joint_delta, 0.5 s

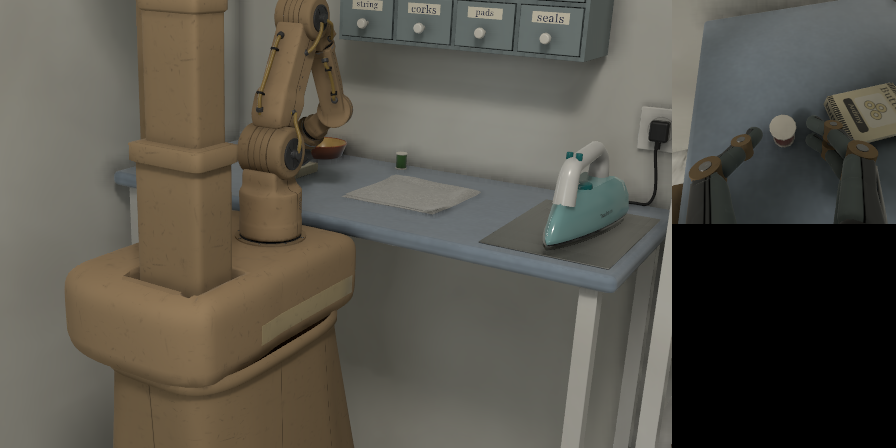R joints -3 16 137 67 59 -71, 310 188 38, 16 77 -61, 98 -20 0, 40, tips 0 -27 122, 10 27 123, -10 27 123. Torso joints 370. Camera -1126 -861 472, 81 50 -30, 53 -85 3

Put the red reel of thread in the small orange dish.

R475528499551483471496t500505501i500495500m500495500
